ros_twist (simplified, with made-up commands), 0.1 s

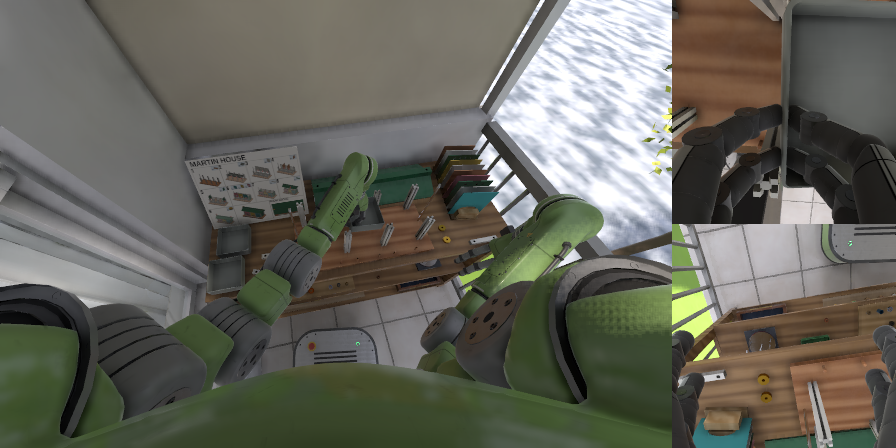R 295 -440 263, 0 0 -100, 0 100 0, 126, tips 18 -74 147, 18 74 147, -18 74 147, -18 -74 147. L 518 -75 175, -1 6 -100, 14 -99 -6, 0, tips 18 6 146, 18 -7 146, -18 -6 146, -18 6 146. Base. Camera 100 -6 870, 50 -2 -86, -5 -100 0

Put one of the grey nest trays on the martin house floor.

right_twist: {linear: {x: 0.000, y: 0.000, z: 0.000}, angular: {x: 0.00, y: 0.00, z: 0.00}}
right_gripper: {position: 0.126}
right_thumb: {thumb_x: 0.000, thumb_y: 0.000, thumb_z: 0.000}
right_index: {index_x: 0.000, index_y: 0.000, index_z: 0.000}
right_middle: {middle_x: 0.000, middle_y: 0.000, middle_z: 0.000}
right_ring: {ring_x: 0.000, ring_y: 0.000, ring_z: 0.000}
left_twist: {linear: {x: 0.005, y: -0.002, z: -0.213}, angular: {x: 0.00, y: 0.00, z: 0.00}}
left_gripper: {position: 0.000}
left_thumb: {thumb_x: 0.000, thumb_y: 0.000, thumb_z: 0.000}
left_index: {index_x: 0.000, index_y: 0.000, index_z: 0.000}
left_middle: {middle_x: 0.000, middle_y: 0.000, middle_z: 0.000}
left_ring: {ring_x: 0.000, ring_y: 0.000, ring_z: 0.000}
cmd_vel: {linear: {x: 0.000, y: 0.000}, angular: {z: 0.00}}
